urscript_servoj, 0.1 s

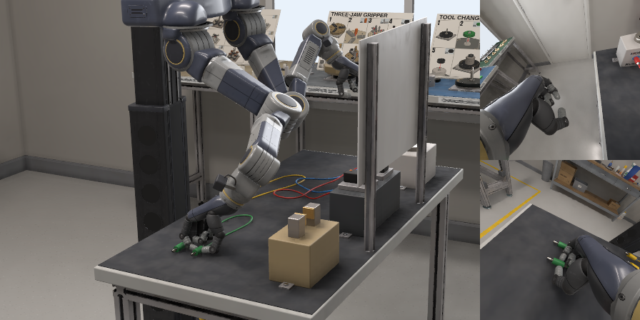R joints 18 61 83 59 -101 -86 124, 263 -612 847, -5 -26 -97, -98 20 0, 3, tips 18 33 106, 18 59 108, 7 43 74, -10 41 66, -21 39 59. L joints -25 43 71 128 -12 -115 -34, 400 305 1002, 8 -25 -97, -95 -31 0, 10, tips 17 -29 107, 18 -65 108, 6 -43 74, -10 -40 66, -21 -39 59. Torso joints 606. Base. Camera 906 -2071 1519, -34 90 -28, 94 34 -3
servoj([0.3175, 1.0731, 1.4425, 1.0224, -1.7629, -1.5086, 2.1633]) # right
rq_move(247) # right
set_thumb([0.018, 0.033, 0.106]) # right
set_index([0.018, 0.059, 0.108]) # right
set_middle([0.007, 0.043, 0.074]) # right
set_ring([-0.010, 0.041, 0.066]) # right
set_little([-0.021, 0.039, 0.059]) # right
servoj([-0.4409, 0.7470, 1.2310, 2.2310, -0.2020, -2.0010, -0.5923]) # left
rq_move(228) # left
set_thumb([0.017, -0.029, 0.107]) # left
set_index([0.018, -0.065, 0.108]) # left
set_middle([0.006, -0.043, 0.074]) # left
set_ring([-0.010, -0.040, 0.066]) # left
set_little([-0.021, -0.039, 0.059]) # left
set_torso([0.606])
set_base([0.000, 0.000, 0.0000])

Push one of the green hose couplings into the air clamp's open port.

servoj([0.3194, 1.0697, 1.4444, 1.0152, -1.7602, -1.5062, 2.1672]) # right
rq_move(255) # right
set_thumb([0.020, 0.047, 0.098]) # right
set_index([0.021, 0.046, 0.100]) # right
set_middle([0.007, 0.043, 0.071]) # right
set_ring([-0.010, 0.041, 0.063]) # right
set_little([-0.021, 0.039, 0.057]) # right
servoj([-0.4414, 0.7479, 1.2291, 2.2313, -0.2039, -2.0015, -0.5914]) # left
set_thumb([0.018, -0.029, 0.107]) # left
set_middle([0.006, -0.044, 0.074]) # left
set_ring([-0.010, -0.040, 0.065]) # left
set_little([-0.021, -0.040, 0.059]) # left
set_base([0.000, 0.000, 0.0001])
